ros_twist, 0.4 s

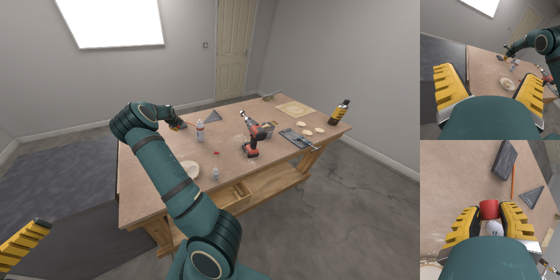R 491 -711 1041, 15 -58 -80, -7 -82 57, 32. L 436 -39 1240, 47 -88 -7, -85 -47 25, 87. Camera 38 -80 1555, 26 -71 -65, -94 -34 0

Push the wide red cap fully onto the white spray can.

right_twist: {linear: {x: -0.086, y: -0.038, z: 0.065}, angular: {x: -0.13, y: 0.94, z: 0.50}}
right_gripper: {position: 0.003}
left_twist: {linear: {x: 0.000, y: 0.000, z: 0.000}, angular: {x: 0.00, y: 0.00, z: 0.00}}
left_gripper: {position: 0.087}
